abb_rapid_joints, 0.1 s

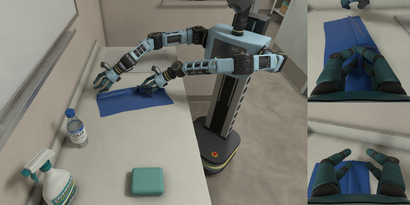R joints 83 44 -79 66 -142 61 -28, 737 -418 976, 70 -40 -59, -50 -87 0, 33, tips 19 -25 131, 19 25 131, -19 25 131, -19 -25 131. L joints 107 -10 -116 75 -123 28 -19, 547 -247 956, 56 -61 -56, -74 -67 0, 0, tips 19 2 131, 19 -8 132, -19 -8 133, -19 6 132. Torso joints 629. Camera 1187 422 1657, -55 -51 -66, -69 73 1
T_ROB_R: MoveAbsJ [82.7,44.5,-79.1,65.6,-142.4,60.8,-28.5], vmax, fine, tool0;
T_ROB_R: g_MoveTo 33.3;
T_ROB_R: Set_thumb [18.6,-24.6,130.9];
T_ROB_R: Set_index [18.6,24.9,130.7];
T_ROB_R: Set_middle [-18.6,25.0,131.1];
T_ROB_R: Set_ring [-18.6,-24.8,131.2];
T_ROB_L: MoveAbsJ [106.6,-10.1,-115.6,74.7,-123.0,27.8,-18.7], vmax, fine, tool0;
T_ROB_L: g_MoveTo 0.0;
T_ROB_L: Set_thumb [18.6,1.6,131.3];
T_ROB_L: Set_index [18.6,-7.6,132.5];
T_ROB_L: Set_middle [-18.6,-7.8,132.7];
T_ROB_L: Set_ring [-18.6,5.9,132.5];
Set_torso [629.2];

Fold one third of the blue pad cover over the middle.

T_ROB_R: g_MoveTo 33.4;
T_ROB_R: Set_thumb [18.6,-24.8,130.9];
T_ROB_R: Set_index [18.6,25.2,130.8];
T_ROB_R: Set_middle [-18.6,24.7,130.5];
T_ROB_R: Set_ring [-18.6,-25.1,130.6];
T_ROB_L: MoveAbsJ [109.6,-10.6,-112.9,78.9,-122.8,32.0,-16.2], vmax, fine, tool0;
T_ROB_L: g_MoveTo 0.4;
T_ROB_L: Set_thumb [18.6,-21.9,116.3];
T_ROB_L: Set_index [18.6,28.9,106.8];
T_ROB_L: Set_middle [-18.6,29.1,106.6];
T_ROB_L: Set_ring [-18.6,-30.2,106.0];
